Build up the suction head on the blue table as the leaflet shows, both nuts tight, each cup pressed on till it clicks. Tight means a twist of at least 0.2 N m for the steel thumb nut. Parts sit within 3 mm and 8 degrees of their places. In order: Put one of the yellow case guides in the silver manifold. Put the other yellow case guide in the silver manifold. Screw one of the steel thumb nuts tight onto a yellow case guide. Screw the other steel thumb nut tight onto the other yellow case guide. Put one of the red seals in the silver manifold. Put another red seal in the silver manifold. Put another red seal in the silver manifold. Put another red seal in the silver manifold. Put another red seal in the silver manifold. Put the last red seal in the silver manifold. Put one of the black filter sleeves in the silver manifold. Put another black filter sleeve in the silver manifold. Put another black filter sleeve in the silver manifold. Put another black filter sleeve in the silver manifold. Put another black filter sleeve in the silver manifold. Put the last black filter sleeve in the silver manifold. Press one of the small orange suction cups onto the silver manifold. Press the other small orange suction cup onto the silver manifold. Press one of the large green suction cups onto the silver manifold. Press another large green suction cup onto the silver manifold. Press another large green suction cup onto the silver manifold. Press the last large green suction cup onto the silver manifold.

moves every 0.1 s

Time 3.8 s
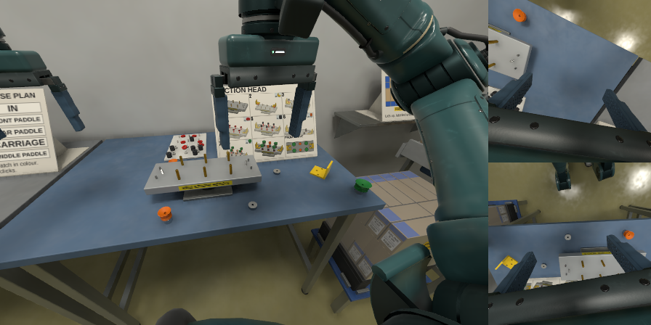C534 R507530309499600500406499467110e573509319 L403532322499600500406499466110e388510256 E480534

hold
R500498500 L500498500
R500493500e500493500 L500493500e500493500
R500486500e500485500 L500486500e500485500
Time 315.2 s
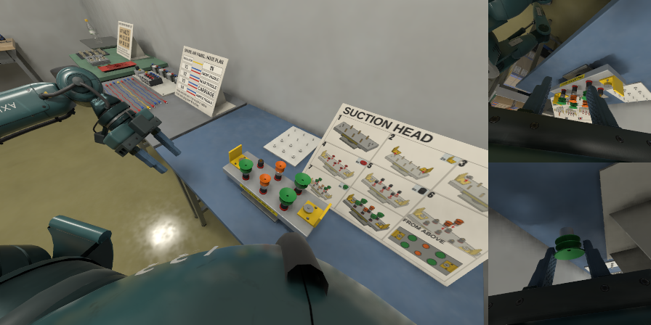C546 R656606319464578551418499443042e633541231 L453575323559579485525500597054e372537275 E515546

R517463465
R514465461
R511468457
R504470455
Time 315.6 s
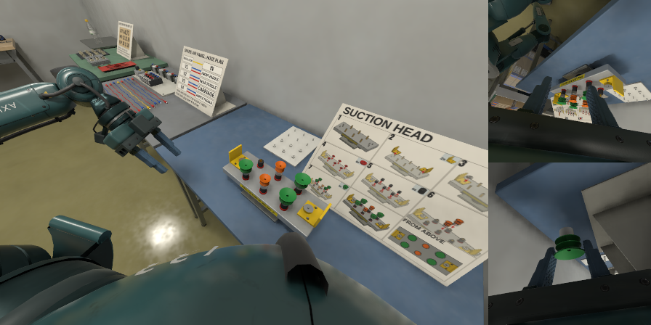C546 R663590303464578551418499443042e634537215 L453575323559579485525500597054e372537275 E515546

R497471454
R488473455
R480475457499499500500
R470477461499496500500
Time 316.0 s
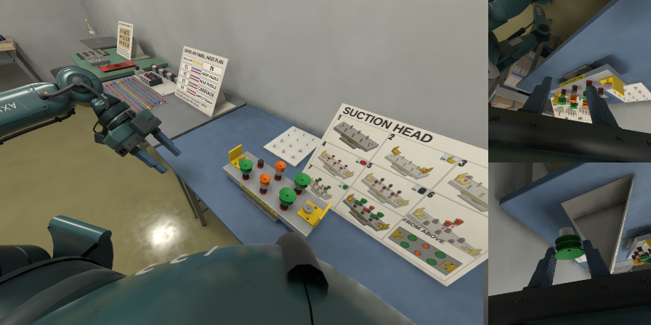C546 R659576281464579550418499443042e630539195 L453575323559579485525500597054e372537275 E515546

R462478466499494499500e485510464
R455481475499492499500e486511471
R449483483498491500500e489509480
R446486492498491500500
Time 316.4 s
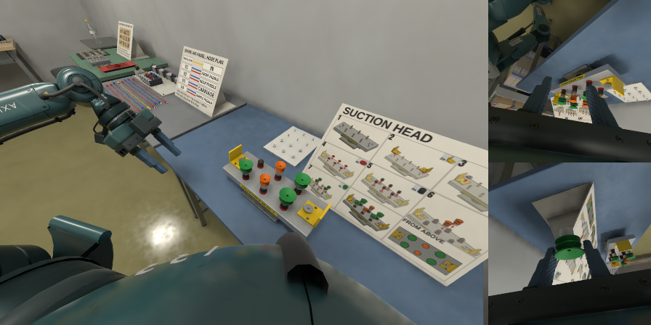C546 R643569270462580546423500436042e623544181 L453575323559579485525500597054e372537275 E515546

R445488499499491499500
R445490506499490500500
R445492511499490500500e504499506
R445493516499491500500e508498513
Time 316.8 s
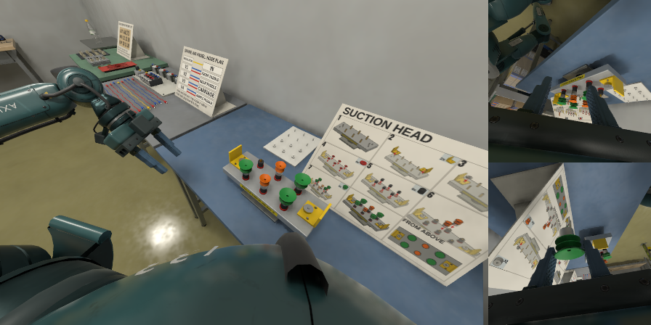C546 R619564270457581539432500426042e623544180 L453575323559579485525500597054e372537275 E515546

R447493520499491500500e512494521
R449494523499491501500e515489528
R449495525500491501500e514487534
R451496527500491501500e515488539
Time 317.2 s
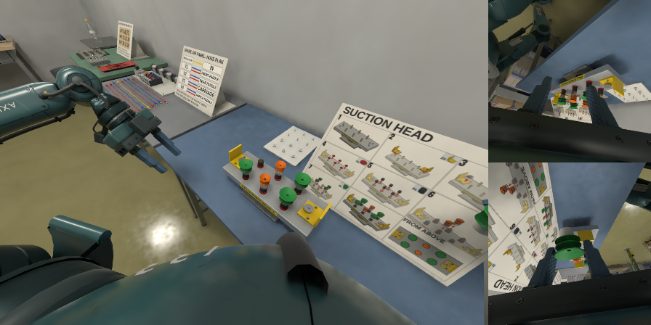C546 R593561280452582531444499417042e628539191 L453575323559579485525500597054e372537275 E515546

R453497529500491501500
R454498531500491501500
R454498532501491501500
R455498534501492501500e502482557
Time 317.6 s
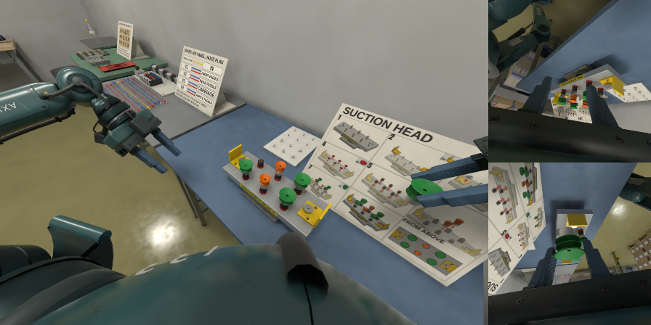C546 R576560291449582525454498411042e633533213 L453575323559579485525500597054e372537275 E515546

R456499535500492501500e497482560
R457500536500491501500
R458501536501491502500
R459502537501492502500
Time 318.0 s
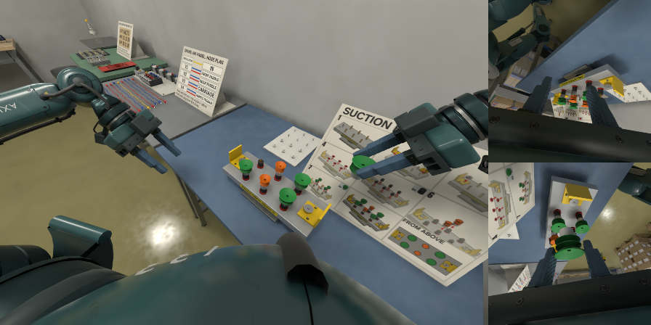C546 R554560308444581516468497405042e630527239 L453575323559579485525500597054e372537275 E515546

R459503537501492502500
R459504538501492502500
R459506538501492502500
R460508538501492502500
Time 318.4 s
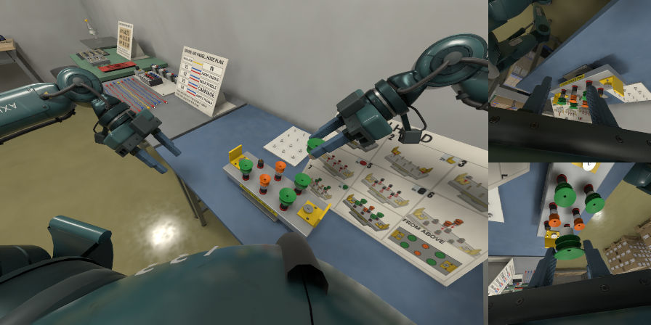C546 R537562324441580510481497402042e620526263 L453575323559579485525500597054e372537275 E515546

R460510537502492502500
R461515536502494502500
R463520535501496501500
R468530531
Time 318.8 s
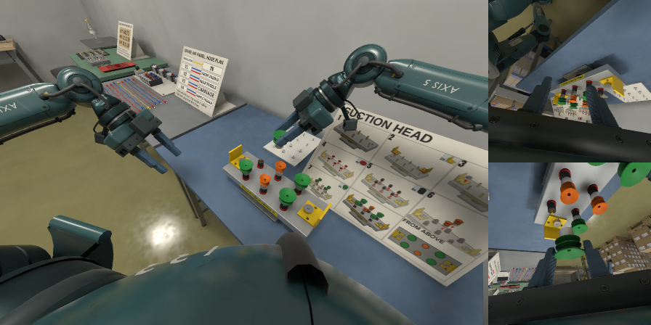C546 R520568339438579504491498400042e604530280 L453575323559579485525500597054e372537275 E515546

R474538524
R484539515
R492534507
R497523502
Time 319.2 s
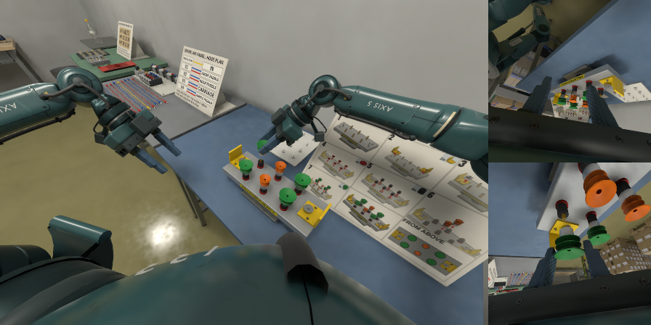C546 R512583346438578504491498400042e596538286 L453575323559579485525500597054e372537275 E515546

R499514500
R500506500
hold
hold
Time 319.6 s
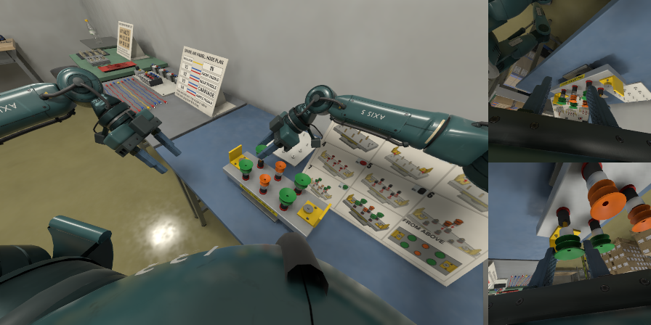C546 R511587346438578505491499400042e595539287 L453575323559579485525500597054e372537275 E515546

R499502500
R498504499500500499500
R499505499500500498500
R500504500
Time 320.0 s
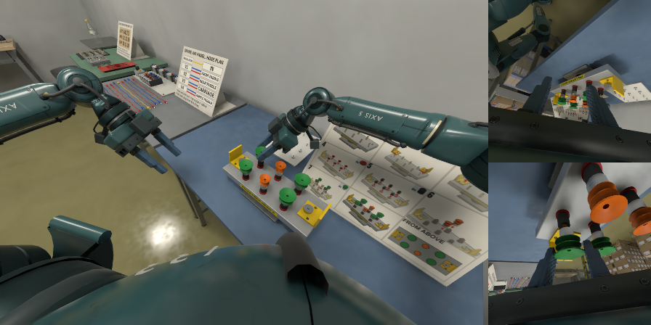C546 R511588346440580505491499400042e595540287 L453575323559579485525500597054e372537275 E515546

R500505500
R500505500
R500505500
hold
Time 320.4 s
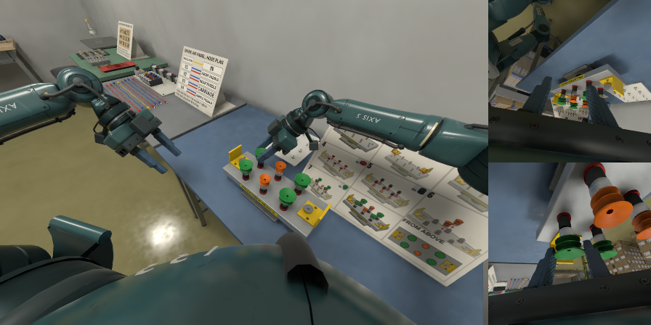C546 R511590346440580505491499400042e595540287 L453575323559579485525500597054e372537275 E515546

hold
hold
R500503499
R500507499
R500509500
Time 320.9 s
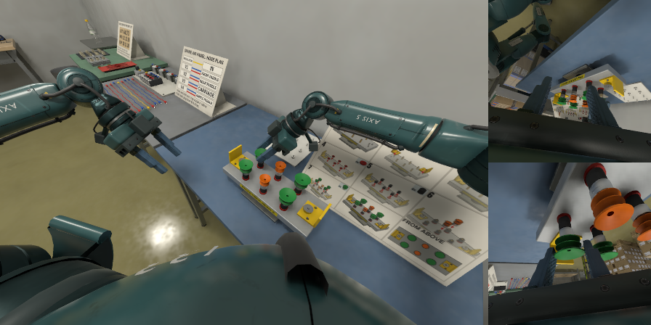C546 R511591347439579505490499400042e595541287 L453575323559579485525500597054e372537275 E515546

R500511500
R499511499
hold
R499507499
R499503499
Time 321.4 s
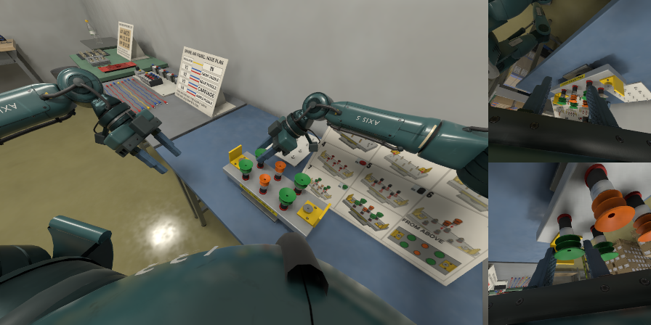C546 R511591347439579505490499400042e595541287 L453575323559579485525499597054e372537275 E515546

R499501499
R499499499
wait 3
R499498499
hold
hold
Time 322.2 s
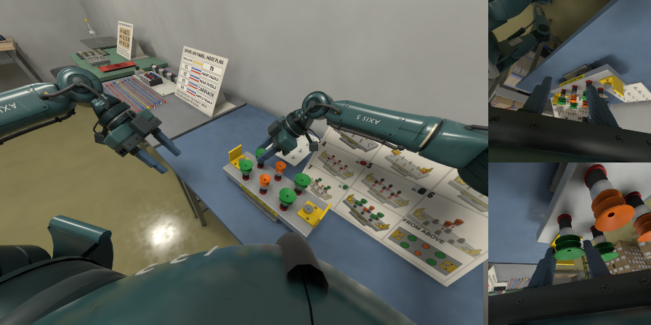C546 R511591346440580505490499400042e595541287 L453575323559579485525500597054e372537275 E515546

R499499499
R499500499500500500514
R499501499500500500512
hold
R500500500
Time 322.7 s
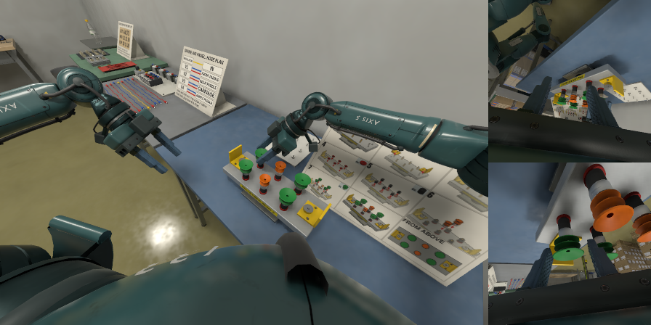C546 R511591346440580505490499400054e595541287 L453575323559579485525500597054e372537275 E515546

hold
hold
R503489499
R507478498500500499500
R513466495500500497500
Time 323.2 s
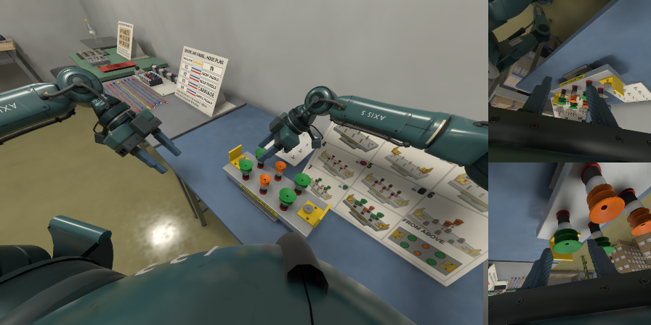C546 R512586346440580505490499400054e596538286 L453575323559579485525500597054e372537275 E515546

R519458490499500495516
R523455482499500493500
R525458475499499493500
R526463469499499493500e520470478
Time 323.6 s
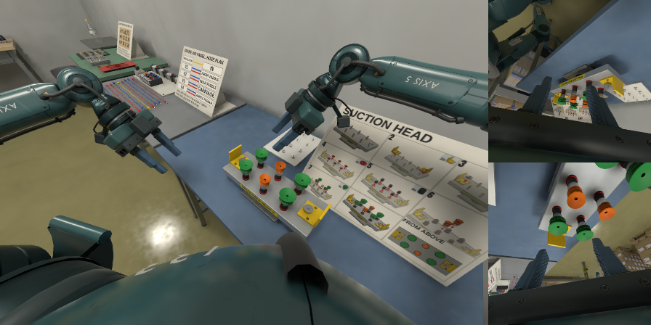C546 R521570340447584505490499400069e603526281 L453575323559579485525500597054e372537275 E515546

R527467465499500493500
R527472461499500493500
R528476458499500493500
R527481455498500493500
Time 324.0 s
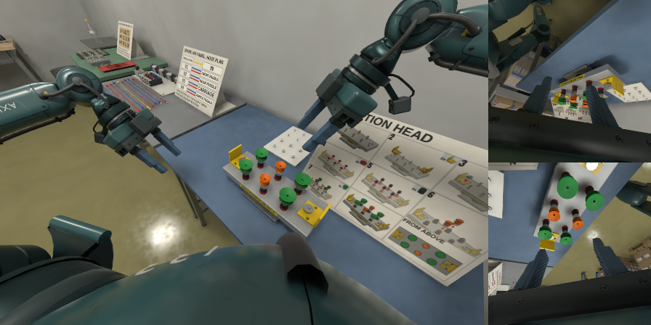C546 R534555322457590504490500401070e613515268 L453575323559579485525500597054e372537275 E515546

R525487456498499493500
R518496465499499495500
R510504476499500496500
R504505488
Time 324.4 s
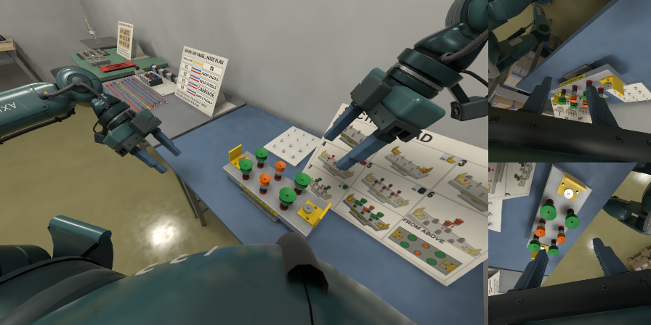C546 R542552306464593503490500401070e619513257 L453575323559579485525500597054e372537275 E515546

hold
hold
hold
hold
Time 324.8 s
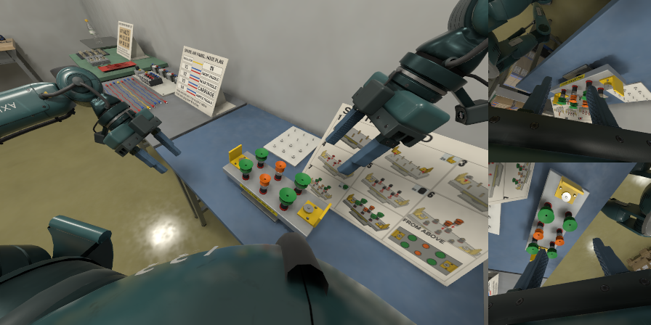C546 R542552305465594503490499401070e620513257 L453575323559579485525500597054e372537275 E515546

hold
hold
hold
hold
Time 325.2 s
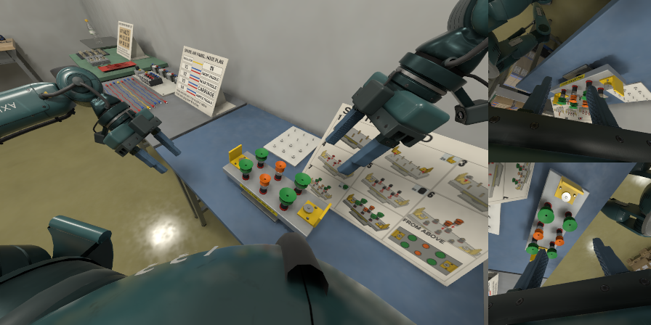C546 R542553305465594502490499401070e620513257 L453575323559579485525500597054e372537275 E515546

done
